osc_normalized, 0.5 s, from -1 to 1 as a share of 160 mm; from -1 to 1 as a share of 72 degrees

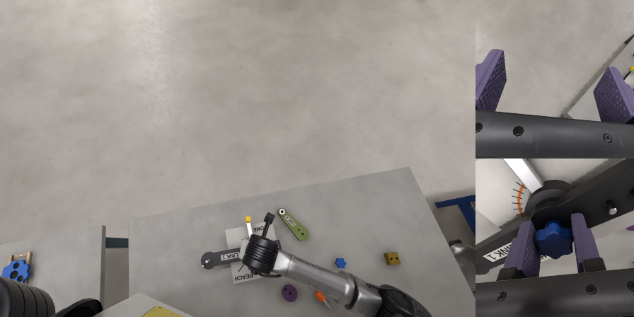R 210 -40 146, 0 0 -100, 14 -99 0, 35. L 282 450 787, 76 -19 -62, -40 -89 -21, 94. Base. Head 20 69. Camera 212 19 898, 34 12 -93, 34 -94 0

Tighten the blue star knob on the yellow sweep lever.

[0.006, 0.002, -0.001, 0.000, 0.000, -0.832, 0.48, 0.000, 0.000, 0.000, 0.000, 0.000, 0.000, -1.00, 0.000, 0.000, 0.000, 0.000, 0.000]
